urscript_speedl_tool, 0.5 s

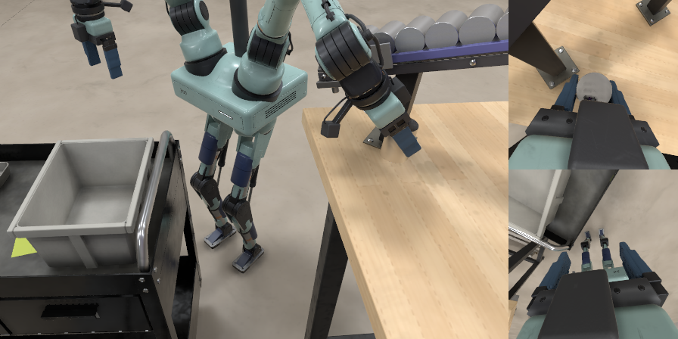R -378 433 896, 0 100 0, -73 0 69, 94. L 266 409 558, 62 78 12, 19 0 -98, 55. Camera 1493, 0 66 75, 100 0 0

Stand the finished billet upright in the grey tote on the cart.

speedl(in_tool([0.000, 0.000, 0.000, 0.00, 0.00, 0.00]), a=5) # right
rq_move(0) # right
speedl(in_tool([-0.196, -0.028, -0.128, -0.35, 0.00, 0.42]), a=5) # left
rq_move(133) # left
